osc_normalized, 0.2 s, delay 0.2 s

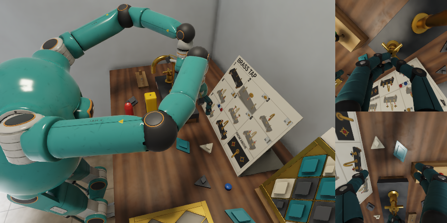R 557 -79 151, 0 0 -100, -100 -1 0, 104, tips 0 -61 146, 12 60 147, -12 60 147. L 559 88 162, -5 -7 -100, 70 71 -9, 0, tips 0 8 145, 12 -9 147, -12 -3 145. Base. Camera 342 -656 692, 15 74 -65, 98 -21 -2

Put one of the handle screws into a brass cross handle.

[0.000, 0.000, 0.000, 0.000, 0.000, 0.000, -0.64, 0.000, 0.000, 0.000, 0.000, 0.000, 0.000, 0.000, 0.000, 0.000, -0.001, 0.004, -0.010, 0.001, -0.010, 0.000, 1.00, 0.000, 0.000, 0.000, 0.000, 0.000, 0.000, 0.000, 0.000, 0.000, 0.000, 0.000, 0.000]
